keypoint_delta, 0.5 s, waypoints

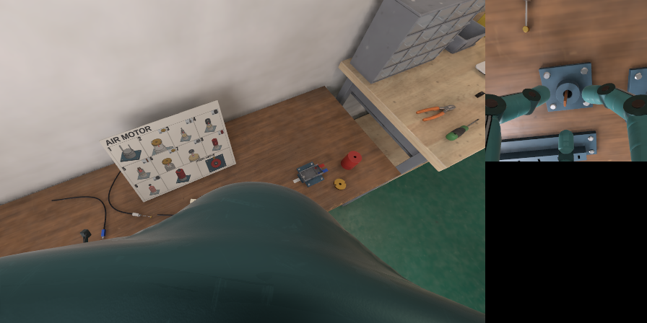R -466 799 -6, 0 100 0, 98 0 -21, 52, tips 0 -29 153, 25 14 153, -39 23 153. Base. Camera 840, 0 90 44, 100 0 0

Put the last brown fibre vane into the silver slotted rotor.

R500501500505501499494501501t500505502i496498501m500500500 B500500500
